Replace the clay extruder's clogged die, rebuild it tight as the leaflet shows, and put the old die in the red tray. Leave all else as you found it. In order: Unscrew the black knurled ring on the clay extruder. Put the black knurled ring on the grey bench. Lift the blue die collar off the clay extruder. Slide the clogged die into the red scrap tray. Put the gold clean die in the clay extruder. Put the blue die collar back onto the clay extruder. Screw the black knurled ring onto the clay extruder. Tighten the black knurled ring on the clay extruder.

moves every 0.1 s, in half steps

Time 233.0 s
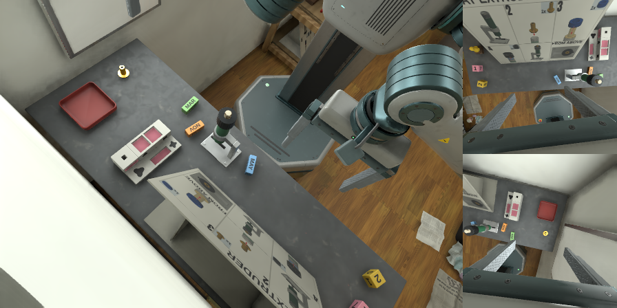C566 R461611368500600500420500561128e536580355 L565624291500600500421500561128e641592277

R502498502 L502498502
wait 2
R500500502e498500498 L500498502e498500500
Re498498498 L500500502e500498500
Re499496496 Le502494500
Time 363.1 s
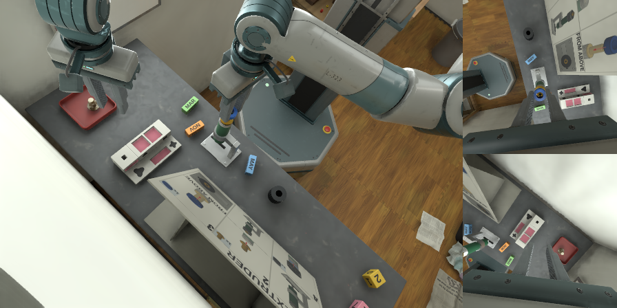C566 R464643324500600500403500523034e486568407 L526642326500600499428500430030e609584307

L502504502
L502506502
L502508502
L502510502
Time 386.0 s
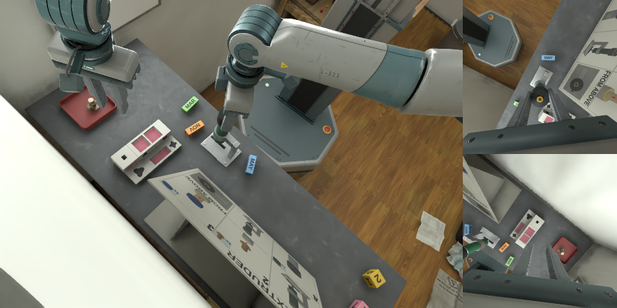C566 R464643324500600500403500523034e487568406 L526650326501600500491500400042e605562300

hold
L502504500500502500515
L502504500500502500513
hold
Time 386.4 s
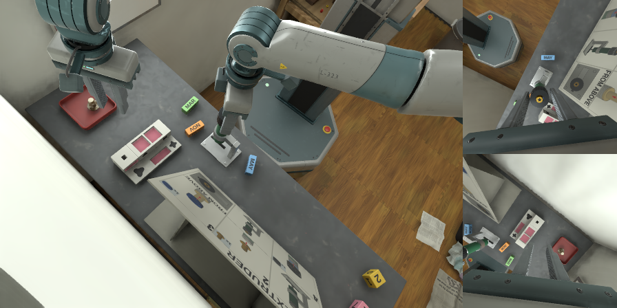C566 R464643324500600500403500523034e487568406 L526651326501600500490500401055e605562301

hold
L504498501500494502500e496496501
L504498501500486502500
L504498499500470500500
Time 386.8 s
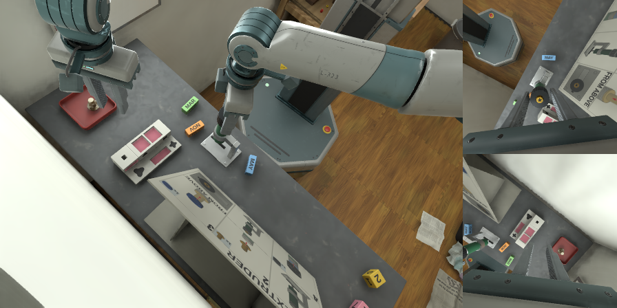C566 R464643324500600500403500523034e486568407 L526651326500600500494500400055e605562300

L502498500500450500500
L502498500500424500500
L502498502498400500500
L504498501500382500500
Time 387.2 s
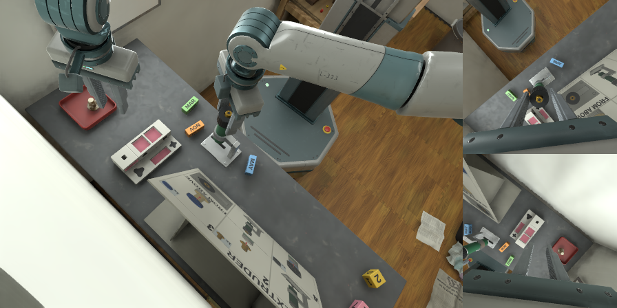C566 R464643324500600500403500523034e486568407 L526651325501600500538500408055e605563301

L504496501500370500500e501512504
L504498499500364500500
L504498499498362500500
L504498501500364500500
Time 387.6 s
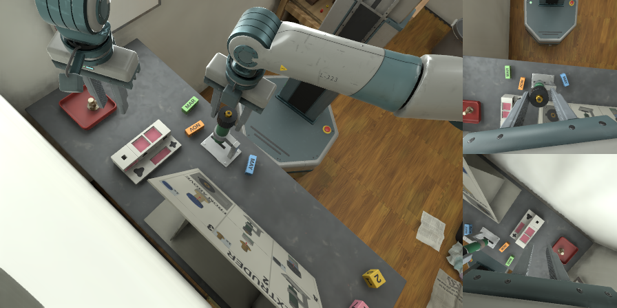C566 R464643324500600500403500523034e486568407 L526651325501600500592500462055e605565301

L502498502500364500500e499516506
L502498502500364500500
L502498500500362500500
L504498499498362500500
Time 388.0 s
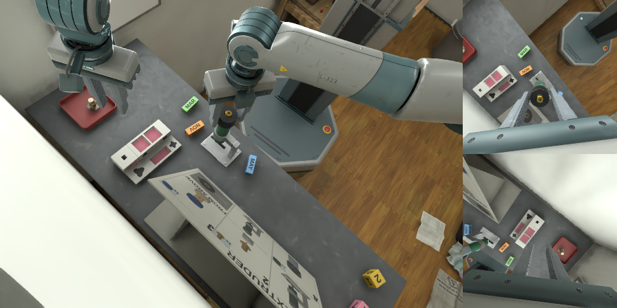C566 R464643324500600500403500523034e486568407 L526651325500600501592500539055e606568301

L504498499498362500500e501518506
L504498501500364500500
L504498501500364500500
L504498501500364500500
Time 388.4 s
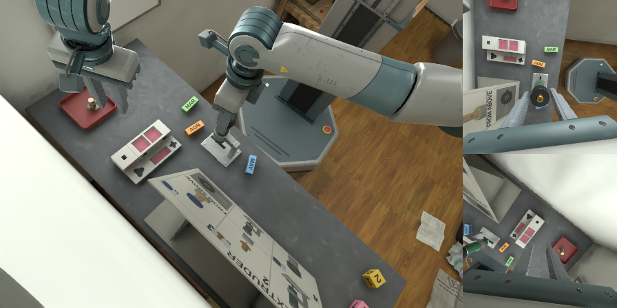C566 R464643324500600500403500523034e486569407 L526651326500600500537500593055e607571302

L504498501500362500500e501520508
L502498502500362500500
L502498500500362500500
L502498500500364500500
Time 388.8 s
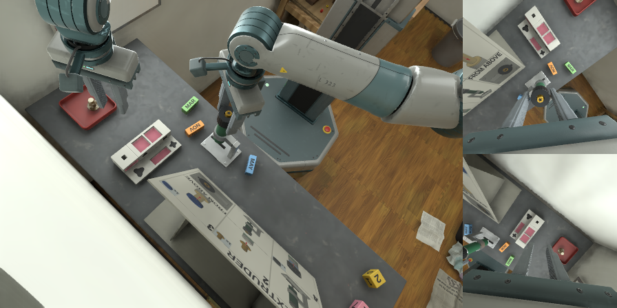C566 R464643324500600500403500523034e486569407 L526651326500600500459500591055e608575303

L504498499500364500500e502526512
L502498500500364500500
L502498502500362500500
L504498501498362500500e502528514
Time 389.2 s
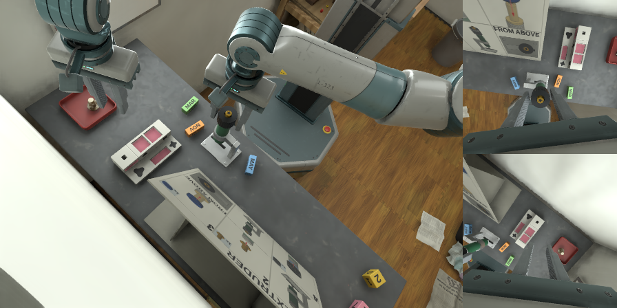C566 R464643324500600500403500523034e486568407 L526651326500600500406500534055e608579304

L504498501498362500500
L504498501498364500500
L502498502500368502500e501530518
L502498502500378502500
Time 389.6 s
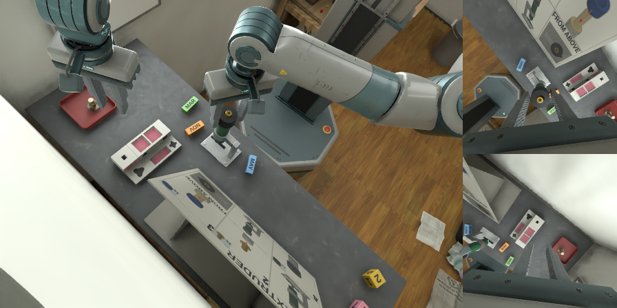C566 R464643324500600500403500523034e486569407 L526651326500600500406500467055e609585307

L502498500500394502500
L504500499500418500500
L504498499500442500500
L504498499500466500500e495502505
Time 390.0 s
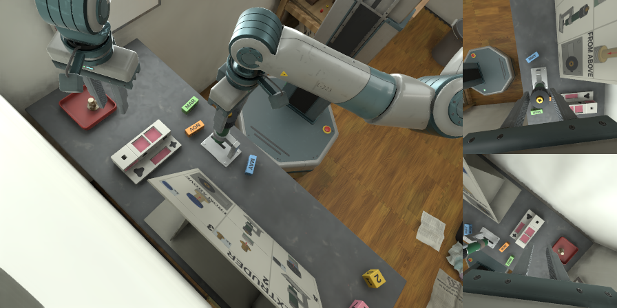C566 R464643324500600500403500523034e487568407 L526651326500600500438500422055e610589309

hold
L502496500498494500500
hold
hold
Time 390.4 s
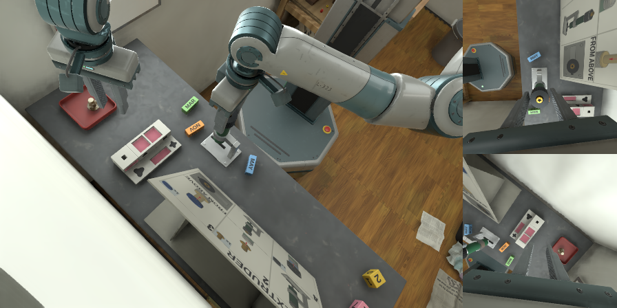C566 R464643324500600500403500523034e487568407 L526651326500600499442500419055e610588309

hold
L502498502500500500460
L502498502500500500460
L502498502500500500460
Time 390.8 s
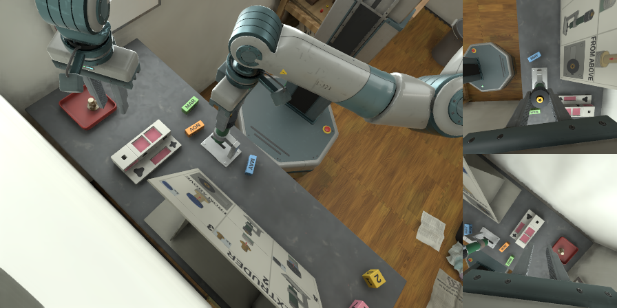C566 R464643324500600500403500523034e487568407 L526651326500600499442500419042e609588309

L502498500500500500490
L502498500500502500490
L502498500500508500490
L502498500500516500500
L502498500500532500500
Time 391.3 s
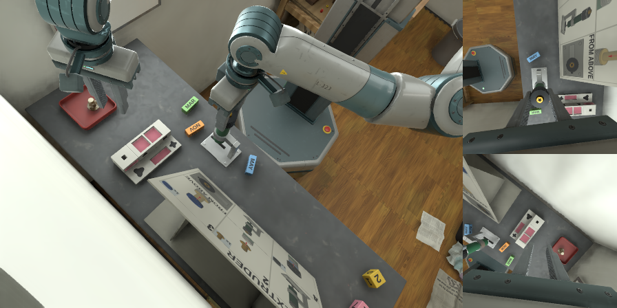C566 R464643324500600500403500523034e487568406 L526651326501600499438500422042e609588309

L502498500500550500500
L502498500500574500500
L504498499500592500500e496474486
L504498499500608500500
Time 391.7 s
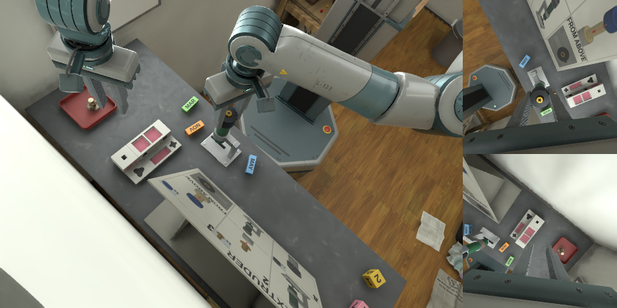C566 R464643324500600500403500523034e487568406 L526651326500600499411500455042e609586308

L504498499500616500500
L504498501500620500500
L504500501500622500500e492470489
L504498501500622500500
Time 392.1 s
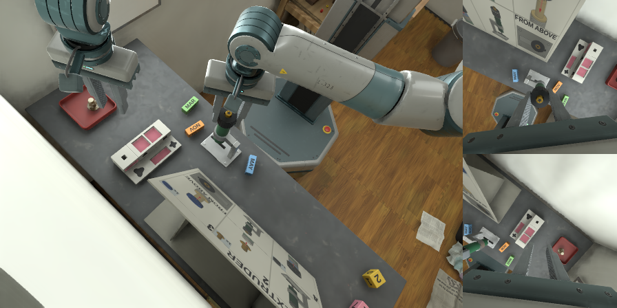C566 R463643324500600500403500523034e486568407 L526651326500600499401500514042e609581305

L504498501500622500500
L504498501500622500500
L504498501500622500500
L504498499500624500500e491474495
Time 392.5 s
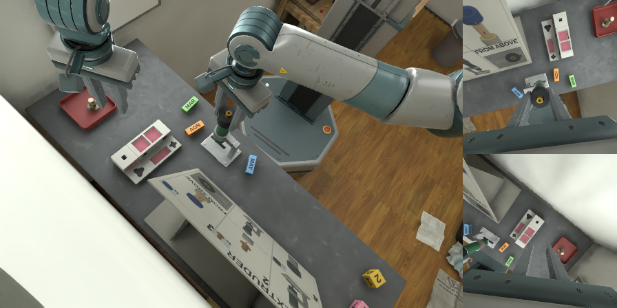C566 R463643324500600500403500523034e486568407 L526651326499600500441500581042e608577303

L506498499500622500500
L506498499500622500500
L506500499500622500500
L506498499500624500500
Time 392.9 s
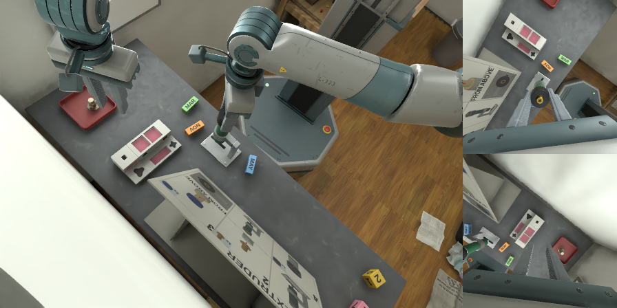C566 R463643324500600500403500523034e486568407 L526651326499600500508500600042e607573302

L506498499500624500500e491478497
L506498499500622500500
L506500499498622500500
L506498497498622500500
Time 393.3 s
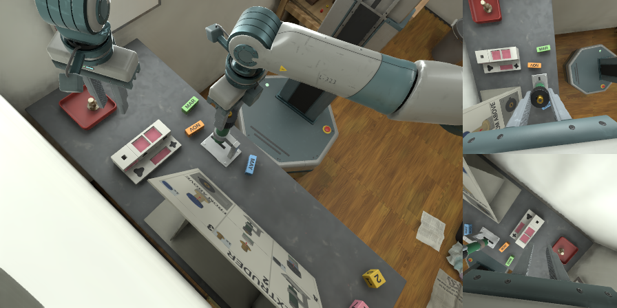C566 R464643324500600500403500523034e487569407 L526651326500600501571500570042e607570301

L506498497498622500500
L506500497498622500500e490484502
L506500497498622500500
L506500497498624500500
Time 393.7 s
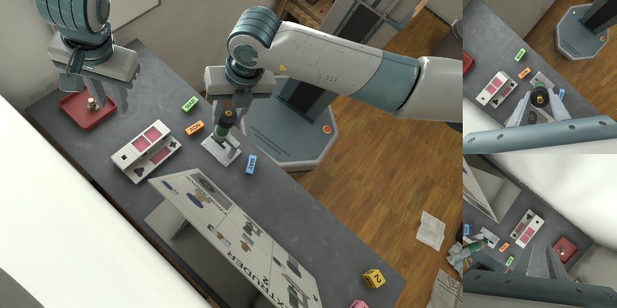C566 R464643324500600500403500523034e487568406 L526651326500600501600500507042e606567301

L506500497498624500500
L506500497498622500500
L504500497498622500500e490486503
L504500497498622500500
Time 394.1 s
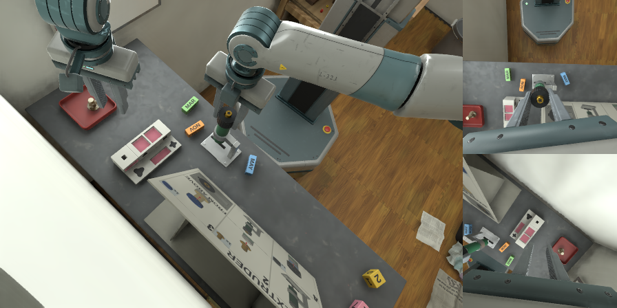C566 R464643324500600500403500523034e487568406 L526651326501600500580500440042e605565301

L504500497500622500500
L504500497500618500500
L504498497500610500500
L502498498500596500500e496492503
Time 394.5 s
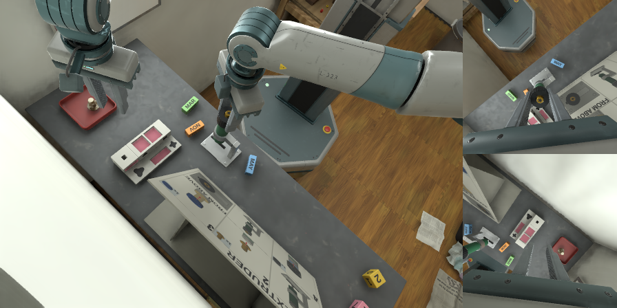C566 R464643324500600500403500523034e487568406 L526652326501600500525500403042e605563301

L502500498500578502500
L502500498500556502500
L502500498500536500500
L502500498500520500500
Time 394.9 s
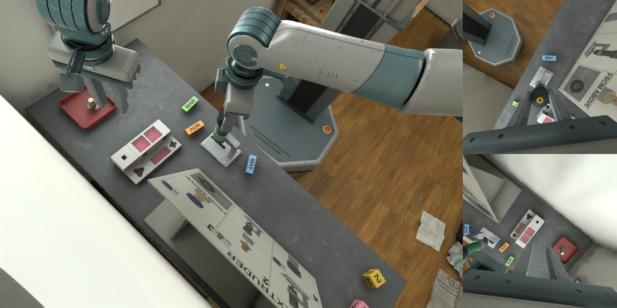C566 R464643324500600500403500523034e487568406 L526652326501600500493500400042e604562301

hold
hold
hold
L502500498500500502514
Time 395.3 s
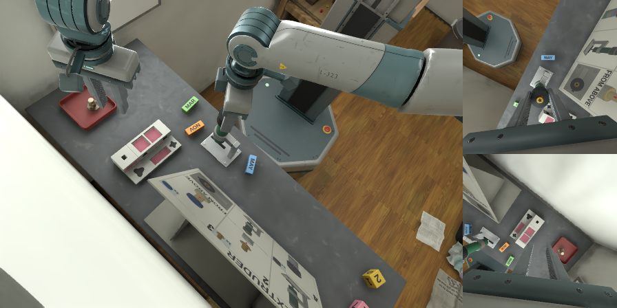C566 R464643324500600500403500523034e487568406 L526652326501600500490500401042e604562301

L502500498500498502513
hold
hold
hold
